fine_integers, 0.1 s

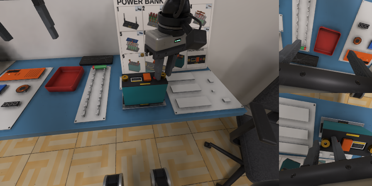R 378 -109 119, 0 0 -100, -38 93 0, 28. L 463 249 214, 0 0 -100, 0 100 0, 110. Base. Camera 118 -9 327, 67 -7 -74, -11 -99 0
37794,-10852,11887,-6059,30793,10,2838,46274,24941,21384,25,-31411,15,11000,0,0,0

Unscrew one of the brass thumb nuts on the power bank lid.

37784,-10808,11954,2021,31322,-18,2837,46274,24951,21386,25,-31411,16,11000,0,3,4
